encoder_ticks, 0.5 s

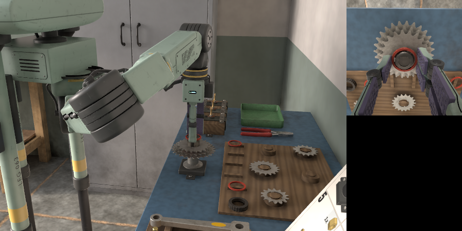R joints 54 106 -61 134 -58 98 -102, 503 96 104, 0 0 -100, -16 99 0, 40. Torso joints 573. Base. Camera 733 -738 459, -31 89 -34, 95 32 0
2659,3256,1353,3570,1387,3163,884,40,573,0,0,2048

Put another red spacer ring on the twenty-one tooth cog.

2659,3254,1350,3573,1383,3161,885,35,573,0,0,2048
